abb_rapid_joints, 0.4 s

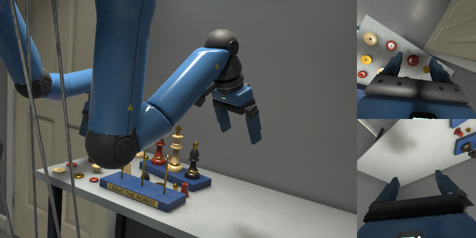R joints 26 -10 144 0 -106 4, 378 -358 280, 42 -20 -89, 49 87 3, 94. L joints -1 25 73 -20 -93 -76, 604 280 130, 9 33 -94, 96 23 17, 71. Torso joints 784. Base. Camera -485 -567 467, 90 39 -19, 42 -90 10
T_ROB_R: MoveAbsJ [25.6,-10.1,144.0,0.1,-106.5,4.1], vmax, fine, tool0;
T_ROB_R: g_MoveTo 94.0;
T_ROB_L: MoveAbsJ [-1.1,24.6,73.1,-19.5,-92.5,-75.5], vmax, fine, tool0;
T_ROB_L: g_MoveTo 71.0;
Set_torso [784.1];
Set_base [0.0,0.0,0.0];

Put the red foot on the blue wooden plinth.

T_ROB_R: MoveAbsJ [25.6,-10.3,144.4,-0.1,-106.9,4.1], vmax, fine, tool0;
T_ROB_L: MoveAbsJ [-3.9,25.1,66.4,-24.2,-84.8,-86.7], vmax, fine, tool0;
